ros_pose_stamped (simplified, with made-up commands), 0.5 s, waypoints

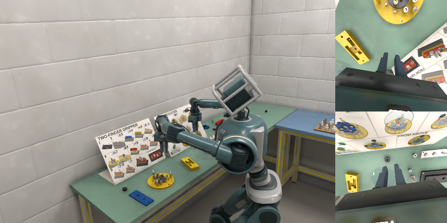R 336 -431 137, -1 0 -100, -40 -92 1, 19. L 486 -106 119, 0 0 -100, 100 -1 0, 19. Base. Camera 63 1309 861, 25 -92 -31, -97 -24 -6
right_pose: {position: {x: 0.3358, y: -0.4313, z: 0.1365}, orientation: {x: 0.979, y: -0.204, z: -0.003, w: 0.002}}
right_gripper: {position: 0.0192}
left_pose: {position: {x: 0.4855, y: -0.1062, z: 0.1192}, orientation: {x: -0.711, y: -0.703, z: -0.001, w: 0.000}}
left_gripper: {position: 0.0189}
base: {forward: 0.0000, left: 0.0000, turn_left: 0.000}

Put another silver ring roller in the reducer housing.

right_pose: {position: {x: 0.3359, y: -0.4310, z: 0.1365}, orientation: {x: 0.979, y: -0.204, z: -0.003, w: 0.002}}
left_pose: {position: {x: 0.4859, y: -0.1059, z: 0.1193}, orientation: {x: -0.711, y: -0.703, z: -0.001, w: 0.001}}
base: {forward: -0.0176, left: -0.0235, turn_left: -0.083}
